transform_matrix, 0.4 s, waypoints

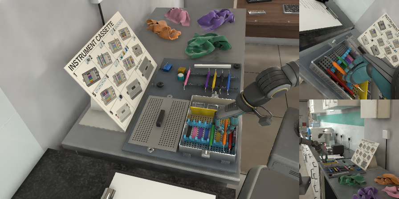R 316 280 50, -7 -1 -100, 96 28 -7, 5, tips 12 31 104, 17 48 105, 4 49 105. Base. Camera 189 779 642, 48 -57 -67, -82 -56 -11
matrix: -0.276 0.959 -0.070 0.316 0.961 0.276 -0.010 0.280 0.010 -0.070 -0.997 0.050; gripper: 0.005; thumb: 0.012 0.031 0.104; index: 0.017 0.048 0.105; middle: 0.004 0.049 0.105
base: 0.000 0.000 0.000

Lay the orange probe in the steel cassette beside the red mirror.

matrix: -0.276 0.958 -0.071 0.317 0.961 0.277 0.002 0.281 0.021 -0.068 -0.997 0.045; gripper: 0.000; thumb: 0.014 0.043 0.100; index: 0.017 0.041 0.103; middle: 0.004 0.046 0.104
